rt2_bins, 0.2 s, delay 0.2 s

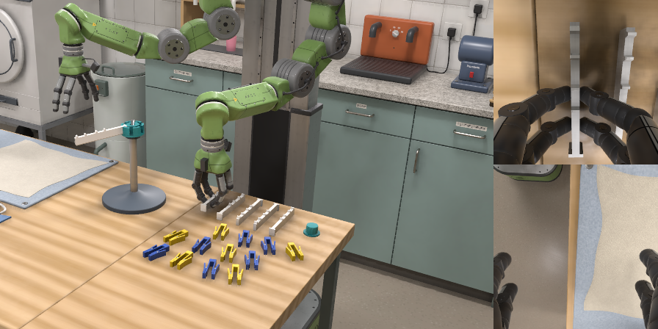R 346 -473 165, 0 0 -100, 100 7 0, 126, tips 18 -74 147, 18 74 147, -18 74 147, -18 -74 147. L 453 84 27, -8 0 -100, 0 100 0, 3, tips 19 9 147, 18 -10 147, -18 -9 146, -18 10 146. Base. Camera 1740 828 741, -83 -42 -38, -47 88 5

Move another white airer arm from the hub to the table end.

0 128 128 128 128 128 128 0 128 128 128 128 128 128 128 128 128 128 128 128 128 128 128 128 128 128 255 128 129 129 128 126 129 128 126 129 128 129 128 128 128 128
